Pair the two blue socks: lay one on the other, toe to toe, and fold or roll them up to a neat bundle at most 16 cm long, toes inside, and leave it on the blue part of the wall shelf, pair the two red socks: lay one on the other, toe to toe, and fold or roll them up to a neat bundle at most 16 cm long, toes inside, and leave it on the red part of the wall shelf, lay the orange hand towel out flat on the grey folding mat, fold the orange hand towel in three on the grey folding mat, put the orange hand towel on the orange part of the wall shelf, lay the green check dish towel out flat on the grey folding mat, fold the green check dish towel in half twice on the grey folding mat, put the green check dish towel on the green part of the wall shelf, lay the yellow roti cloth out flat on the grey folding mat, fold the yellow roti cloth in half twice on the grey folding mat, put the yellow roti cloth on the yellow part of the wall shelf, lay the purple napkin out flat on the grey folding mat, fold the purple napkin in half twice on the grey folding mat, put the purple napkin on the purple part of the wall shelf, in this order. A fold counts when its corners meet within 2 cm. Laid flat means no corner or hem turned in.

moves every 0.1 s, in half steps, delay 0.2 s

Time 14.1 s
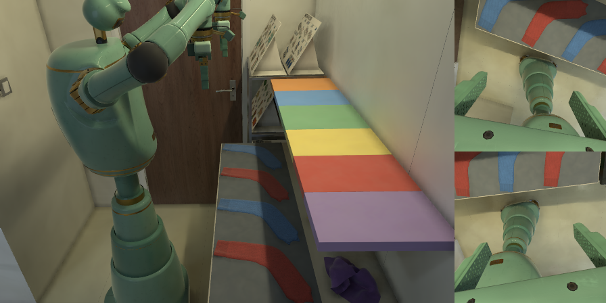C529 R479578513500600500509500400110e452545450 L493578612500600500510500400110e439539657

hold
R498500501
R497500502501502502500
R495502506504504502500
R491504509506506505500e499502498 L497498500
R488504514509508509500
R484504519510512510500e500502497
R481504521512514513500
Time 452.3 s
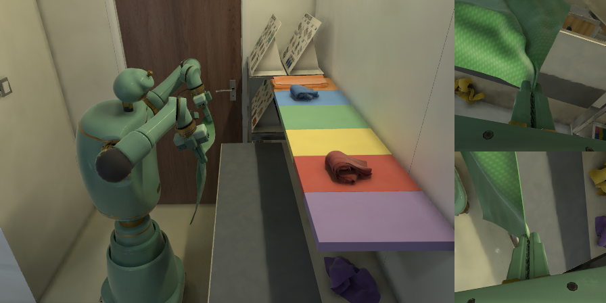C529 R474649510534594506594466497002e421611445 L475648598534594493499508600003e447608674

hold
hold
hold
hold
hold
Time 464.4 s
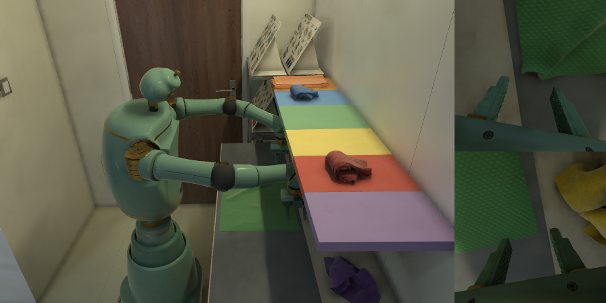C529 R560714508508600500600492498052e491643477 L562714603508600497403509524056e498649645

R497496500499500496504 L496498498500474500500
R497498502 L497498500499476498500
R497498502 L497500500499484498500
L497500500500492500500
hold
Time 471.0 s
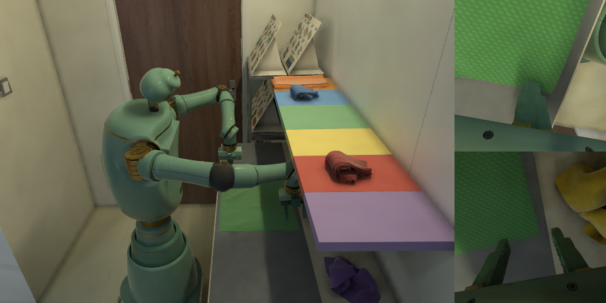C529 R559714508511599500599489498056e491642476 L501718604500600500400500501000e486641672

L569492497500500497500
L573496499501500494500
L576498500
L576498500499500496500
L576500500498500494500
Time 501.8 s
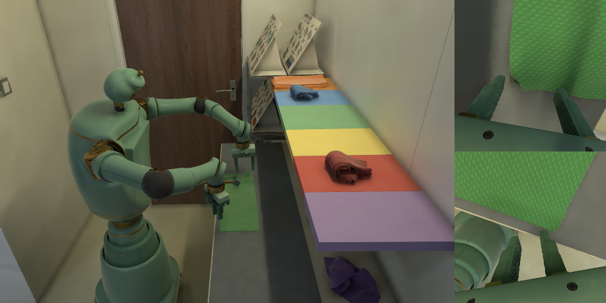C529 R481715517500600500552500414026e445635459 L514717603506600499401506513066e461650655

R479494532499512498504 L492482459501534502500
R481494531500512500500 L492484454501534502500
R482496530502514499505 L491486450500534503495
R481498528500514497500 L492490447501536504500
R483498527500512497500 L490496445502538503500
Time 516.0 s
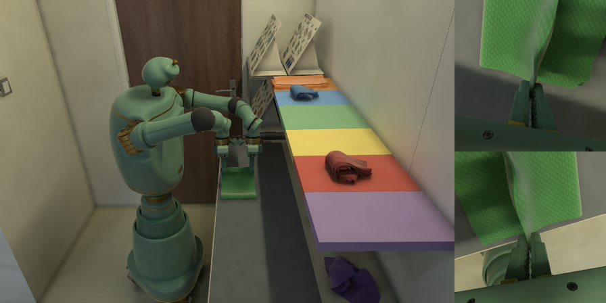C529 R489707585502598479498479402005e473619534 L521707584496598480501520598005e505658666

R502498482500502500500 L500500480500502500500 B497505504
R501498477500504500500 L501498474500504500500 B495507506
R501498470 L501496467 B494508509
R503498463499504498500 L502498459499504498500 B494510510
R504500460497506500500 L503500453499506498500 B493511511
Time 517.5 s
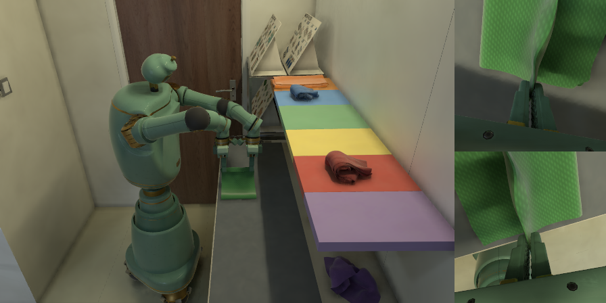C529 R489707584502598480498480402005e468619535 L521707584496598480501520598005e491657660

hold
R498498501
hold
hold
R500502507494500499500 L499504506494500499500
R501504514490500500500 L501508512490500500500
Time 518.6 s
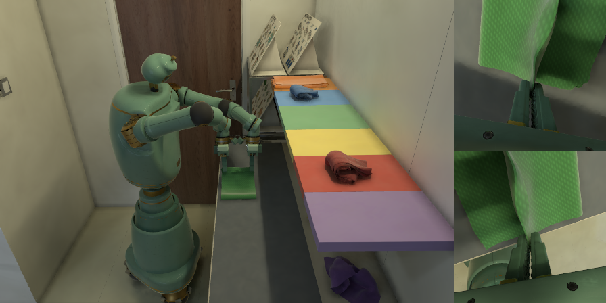C529 R489709588503595467497468405004e472617547 L521709587496595469501531595005e493662671

R498512514483500500500 L501516514481500501500
R499512513483500500500 L501516512483500500500
R498514511483502500500 L500514510482500498500
R498516511483500500500 L500514510481500501500
R498516511483500500500 L500514510481500501500
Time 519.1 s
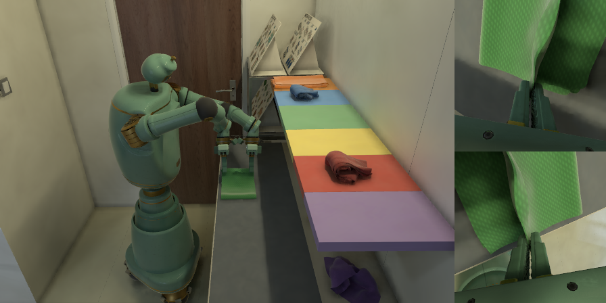C529 R489713592502588452497452412004e475619563 L521714591496588453500547588005e492671682

R499516508483500500500e504522544 L499516508483500500500
R499514508484500499500 L497514507484498499500
R499514506486500501500e505528531 L498514504486498501500
R498512504488500501500 L498510504487500499500
R497508502493500500500 L500508503
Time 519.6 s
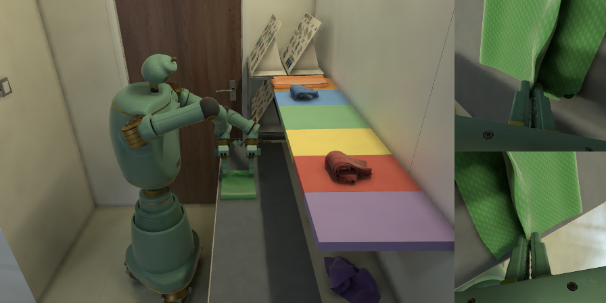C529 R489718594502579439497439421004e476626575 L521718593496580440499560580005e489680690

hold
hold
hold
hold
hold
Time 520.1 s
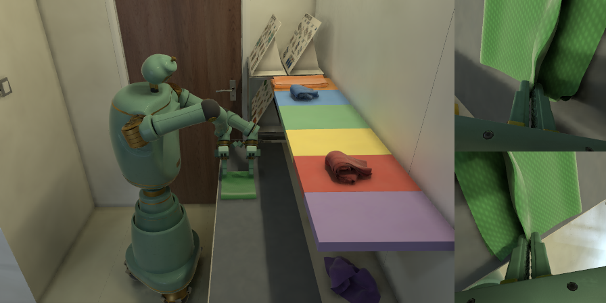C529 R489719595502577437497437422004e477627577 L521719593496578438499562578005e488682691

hold
R497500502e503512498 L498500504498500501500
R497502507497500500500 L497502507496500501500
R499502508494500499500e502516506 L499502508
R500502510 L498502511497500500500
R499502508497500500500e502516503 L500502510496500501500
R497502507497500500500 L499502508496500501500
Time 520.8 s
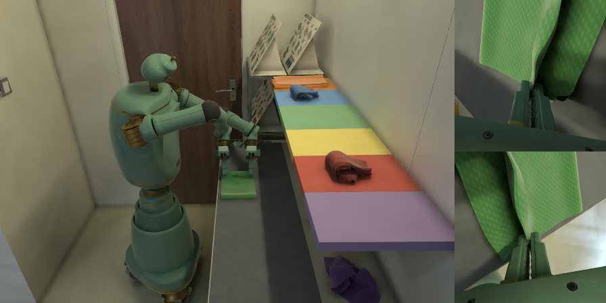C529 R489719596502576435497435424004e477630578 L521719595496577436499564577005e486682693

R499502508496500501500e502516506 L499502508497500500500
R497502507 L500502507497500500500
R498502504497500500500 L501500504
hold
hold
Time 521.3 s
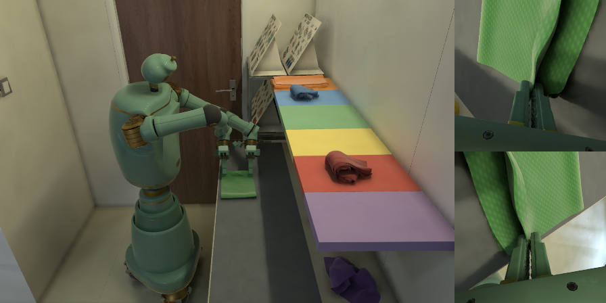C529 R489720598502574433497433426004e477634579 L521720597495575434499566575005e485684696

hold
R499494496500500500514e502504486 L499496496499500498515
R497490492500500500529 L499492491499500498528
R497488490e502500479 L499490488500500500500
R499488491502500499515 L499488488501500502515
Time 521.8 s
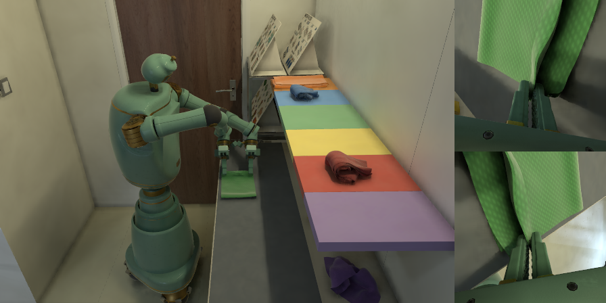C529 R488719597502574433497433426033e478634578 L521719596496575433499567575033e485684695

R500488490503500500500 L499486488503500500500
R501488494506500501500 L498490494504500499500
R499490506507500500500 L500492507509500499500
R499492516510500500500e502502489 L500492517512500499500
R501494522512500499500 L499494523513500501500
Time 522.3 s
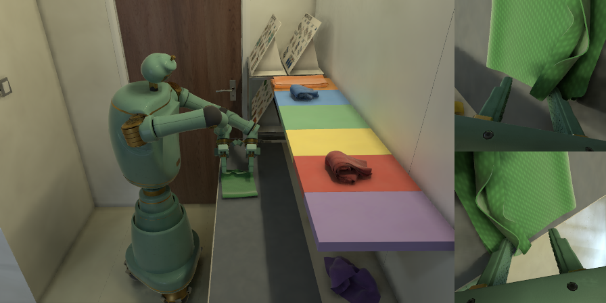C529 R488716596502576435497436424048e478632573 L521717594495576436499564577048e487680693

R500494524513500498500 L500494524513500501500
R499490526514500499500 L500490524514500499500
R498488521516500501500 L500488524517500500500
R499486516517500500500 L500486520517500500500
R499486513517500500500 L499486513517502500500
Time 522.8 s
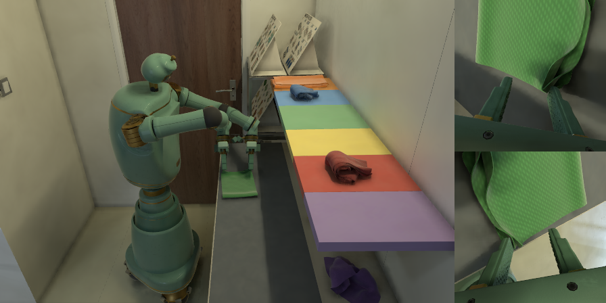C529 R488714602502584445497445416048e478632569 L521715601496584446499554584048e490675695

R499484508517500500500 L497486507517502500500
R499482506517500500500 L498486504517500500500
R498482501516500498500 L497484502517500500500
R500484500514500499500 L498482501514500499500
R502484499514500499500 L499480498514500499500
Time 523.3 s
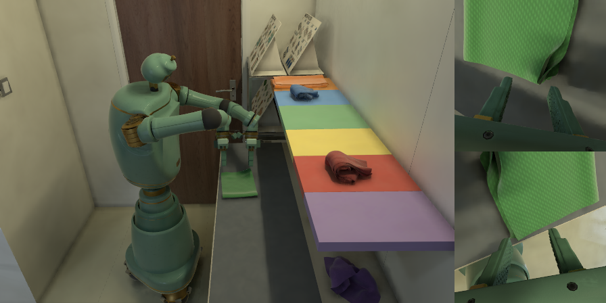C529 R489710605502592460497460408048e478630560 L521711603496592461500539592048e493667691

R500484497513500501496 L499480496514500499497
R498484494513498501500e496506464 L498482494513500501507
R498486494512500499500 L497484492510500500500
R499492496
R499496498 L499496498502502499500
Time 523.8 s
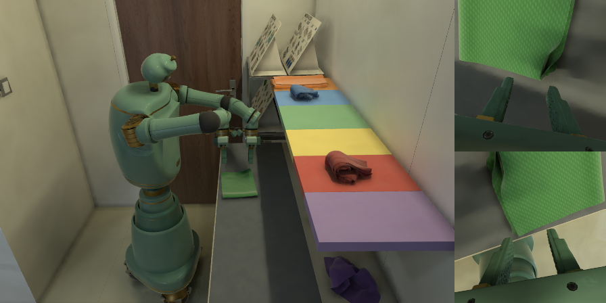C529 R489706604503596473497473404044e476630550 L521706602496596474499526596045e495660684

L498498501
hold
hold
hold
hold
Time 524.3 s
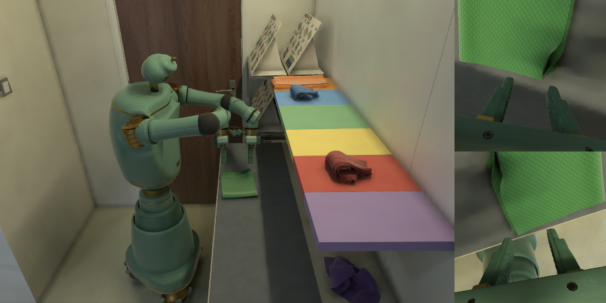C529 R489705603503596474497474404044e476630549 L521706602496597474500526597045e495660683

R496498488504494499505 L501502492506500501494
R496496474508488501510 L503504480512500499500
R494496465510484500500 L500504473513500498493
R496496464510484500506 L499506474516500498500
R499496464510482500500 L499508478516500498494
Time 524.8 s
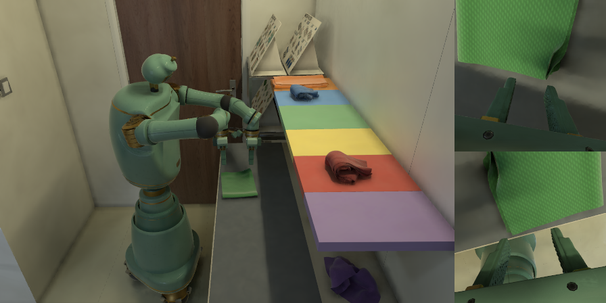C529 R488705597505598480506480402060e474632541 L521707598496598483500517598032e495658676

R500498463510480500507 L500510480516500498500
R498500460510476500500 L499514481516500498494
R498498460509470499507 L499518481516500498500
R496500461509468499500 L498522484515500497494
R496500461509468499508 L496524488513500498500
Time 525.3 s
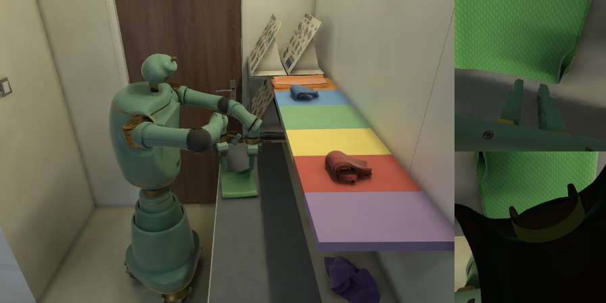C529 R488704586509599491530489405074e467637523 L521711592497600498501502600014e492656661

R496500461507468500500 L496524491512500499495
R496500461506468498506 L497524492510500497500
R500500463500470497500 L498522494506500498500
R506502464498470497506 L497520495
R509502464496472498500e473520475 L499518498
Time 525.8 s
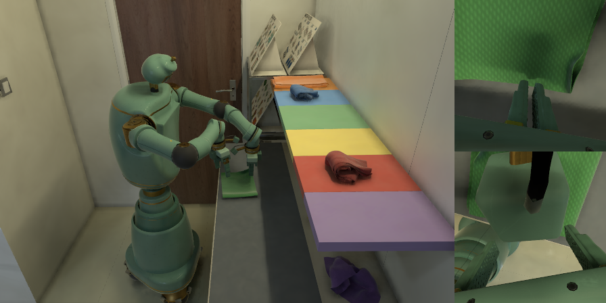C529 R488704576511599499554493416088e456644510 L521717590498600507501493600008e487658650

R507504465496474498505 L500516497
R507504468496476498500 L499516498500500500503
R506504474496478498500 L498514501500500500503
R502502486 L500506503500500500496
hold
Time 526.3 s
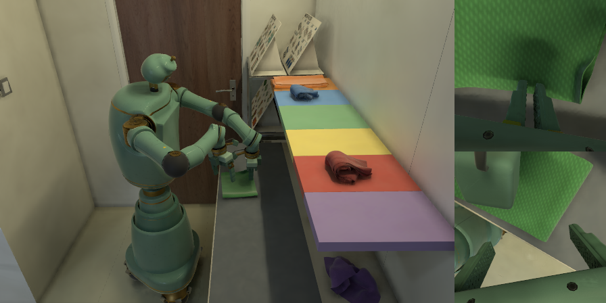C529 R490706567513599499574489434099e449648504 L521723590498600507501493600010e486660649

hold
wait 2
L500500500
L500502500
L498504501
L498504501
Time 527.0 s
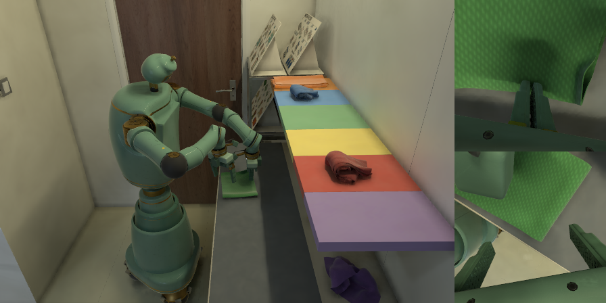C529 R490706567514599499574489434099e449648504 L521723590498600507501493600003e486660649

L498504501
L497504500
L498504501
L500504500
L500504503500500500507
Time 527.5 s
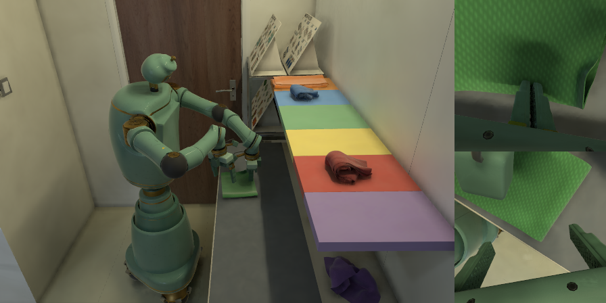C529 R490706567514599499574489434099e449648504 L521724590498600507501493600003e485661649

L499504506
L499504508500500500508
R500500500500498500500 L499502508
L500504510500500500507
L500504510
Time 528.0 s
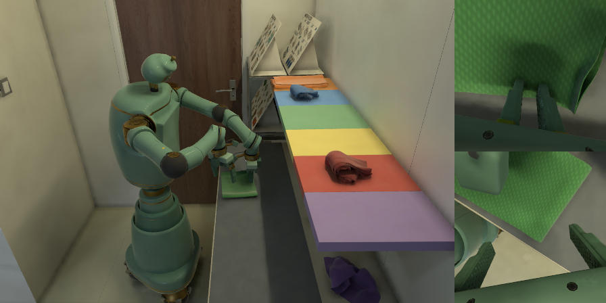C529 R490706567514599499574489434099e449648504 L521725591498600507501493600018e486662651

L500504510502500499507
L500504510
L500504510500500500507
L501504512
L500504510502500499507
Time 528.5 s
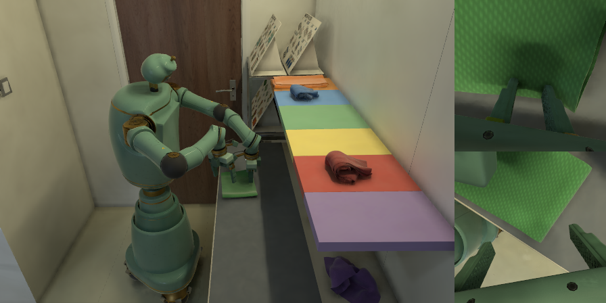C529 R490706567514599499575489434099e449648504 L521725593498600507501493600039e488662654

L501502512
L501504512503500500507
L500504510
L499504508
hold
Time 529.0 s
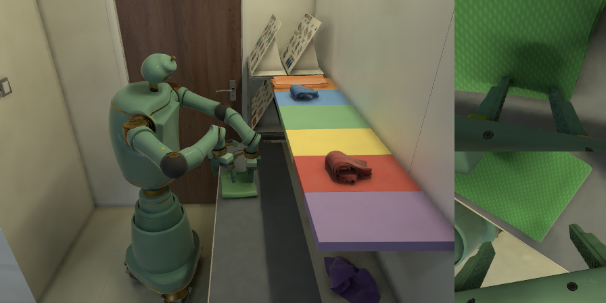C529 R490706567514599499575489434099e449648504 L521725596498600507501493600054e489662657

hold
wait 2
L500482503
L498462501502498499500
R500498503498498497500 L500460500498492497500
R500496503497494495500 L501470502495484496508
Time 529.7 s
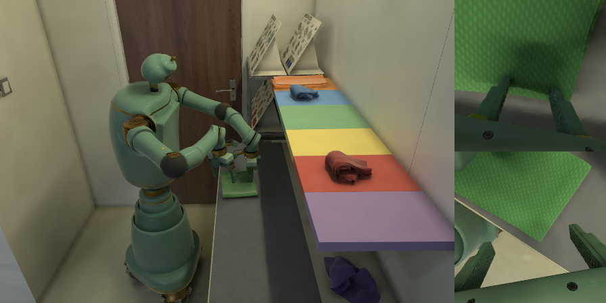C529 R490706567513599499575489434099e449648504 L521721596499600507500493600054e490660658

R505498506497492495500 L502474506494478495500
R508498511495490494505 L501476512493476493512
R510498515495490494500 L500478520490474493500
R513498518495490494500 L499480526490472493505
R514500522494488492500 L499482530491470491500
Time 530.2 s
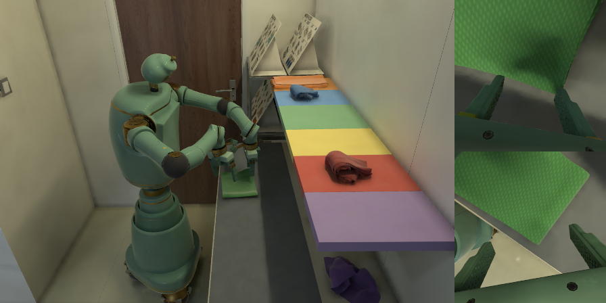C529 R492705568518598497578483440104e451648505 L521715598503600501482499598067e493657667

R516502526494488492505 L501484532491470491506
R517500527494488492500 L502488533489470491500
R519498526494488492500 L501492532489470491505
R519498523494488492500 L497496530490470493500
R518498522496488491500 L495500528490468493504
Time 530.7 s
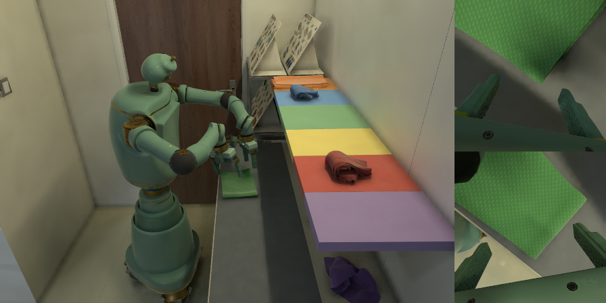C529 R496706575526596494583475450109e457649511 L522710607513599493455512588084e496654682

R515498521496488491500 L497500527490468490500
R514500522494488492500 L497496527490468490504
R514502522494488492500 L497496527490468490500
R515502524494488492500 L496498525489470491505
R514502522494488492500 L493498525489470491500
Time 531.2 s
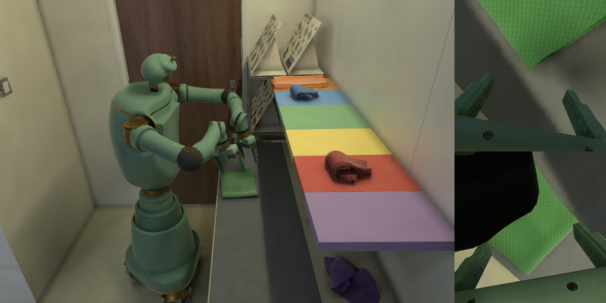C529 R501706581534594492586466462109e462650517 L521710614525596489432526569091e496653693

R512502521494488492500 L493498525491470491500
R512504521495488494500 L492498523491470491500
R514504519495488494500 L492498523491472491507
R511504519495490494500 L490498524491474491500
R510504520497490492500 L489498523493474493500
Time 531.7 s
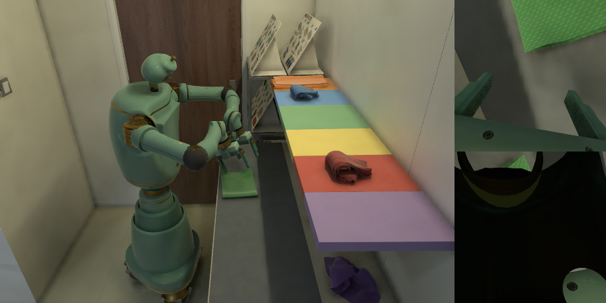C529 R505707587541591492587458474109e466652522 L519709621537592488418538543104e495653700

R510504520497490492500 L488498521493474493500
R510504517495492494500 L488500518493476493506
R509502516495492494500 L490502520493478493500
R508500514497492495500 L491500519494482495500
R504500509498494497500 L494500509496490498500
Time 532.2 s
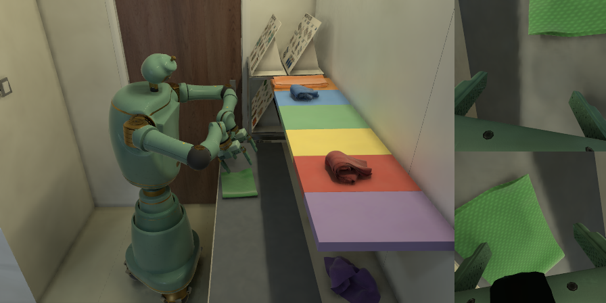C529 R509708593548587492586451485109e468654526 L516709628547588492414548517109e494652704

hold
hold
hold
L498498501 B499498501
B496493503
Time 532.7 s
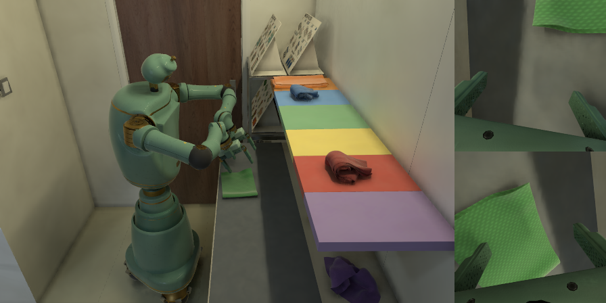C529 R510708594550586492586450488109e469654527 L516710629548587492414549512109e494652705

B492485506
B488477508
L498498497502498499500 B484470511
B481464513
B479460514
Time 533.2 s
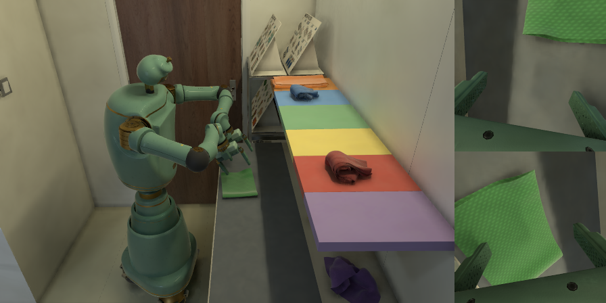C529 R503708587550586494586450490109e465654520 L508710622549587494413549509109e485652698

B478457516
B478456516
B478458515
B479460515
B481464513
